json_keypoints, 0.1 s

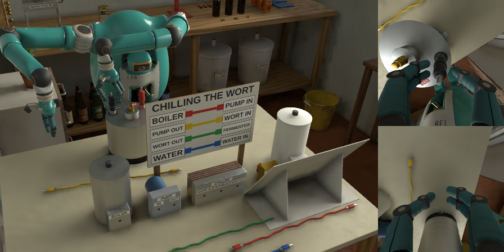R 391 -453 973, 0 0 -100, -100 -9 0, 21, tips 0 -20 146, 12 19 147, -12 18 146. L 344 -196 1041, -2 5 -100, -64 -77 -2, 42, tips 0 30 145, 12 -29 146, -12 -29 146. Base. Camera 1815 -509 1877, -76 35 -55, 40 91 2
{"right": {"points": [391.4, -453.9, 1093.4, 411.8, -451.6, 973.4, 370.8, -455.3, 973.4], "thumb": [0.0, -19.9, 145.5], "index": [11.5, 18.5, 147.0], "middle": [-11.5, 18.1, 146.2]}, "left": {"points": [346.4, -201.6, 1160.4, 324.1, -219.7, 1039.9, 363.7, -172.5, 1041.2], "thumb": [0.0, 29.9, 144.9], "index": [11.5, -28.9, 146.4], "middle": [-11.5, -28.8, 146.2]}, "base": [0.0, 0.0, 0.000]}

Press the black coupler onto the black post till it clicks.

{"right": {"points": [391.4, -453.9, 1093.5, 411.8, -451.6, 973.5, 370.8, -455.4, 973.5], "thumb": [0.0, -20.1, 145.5], "index": [11.5, 18.6, 146.9], "middle": [-11.5, 18.2, 146.2]}, "left": {"points": [346.3, -201.6, 1160.3, 323.2, -220.5, 1039.7, 364.2, -171.7, 1041.1], "thumb": [0.0, 31.0, 144.8], "index": [11.5, -30.5, 146.3], "middle": [-11.5, -30.2, 146.1]}, "base": [-0.1, 0.1, 0.000]}
